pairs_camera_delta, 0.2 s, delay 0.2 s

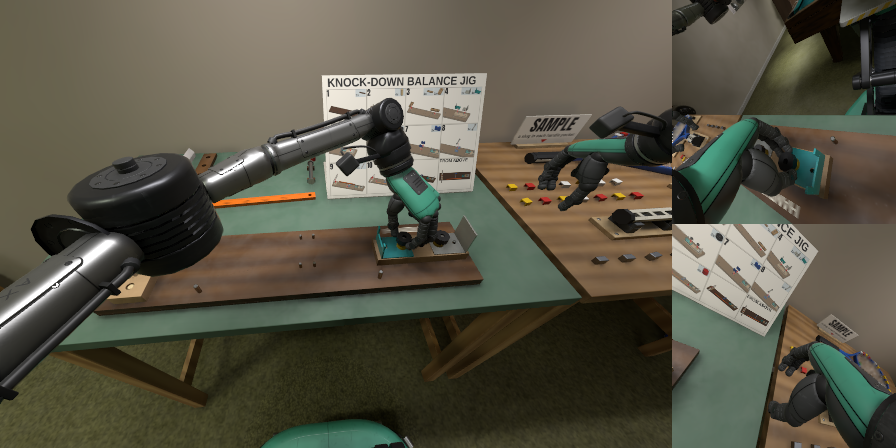R 427 -59 466, -1 70 72, 12 -71 69, 46, tips 15 16 124, 24 78 126, 7 77 125, -10 40 66, -21 39 59. L 136 25 478, -1 69 72, -75 -49 46, 23, tips 15 -27 125, 24 -65 126, 7 -66 125, -10 -43 56, -22 -42 51. Base. Head -5 38. Camera 433, 1 -70 -72

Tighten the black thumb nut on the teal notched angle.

R: position x=+0 y=+0 z=+0 grip=+1 thumb thumb_x=+0 thumb_y=+0 thumb_z=+0 index index_x=+0 index_y=+0 index_z=+0 middle middle_x=+0 middle_y=+0 middle_z=+0 ring ring_x=+0 ring_y=+0 ring_z=+0 little little_x=+0 little_y=+0 little_z=+0 | L: position x=+0 y=+0 z=+0 rotation rx=+0.1 ry=-0.1 rz=+0.0 grip=+4 thumb thumb_x=+0 thumb_y=+3 thumb_z=+0 index index_x=+0 index_y=-3 index_z=+0 middle middle_x=+0 middle_y=-2 middle_z=+0 ring ring_x=+0 ring_y=+0 ring_z=+0 little little_x=-1 little_y=+0 little_z=+0 | base forward=+0 left=+0 turn_left=+0.0
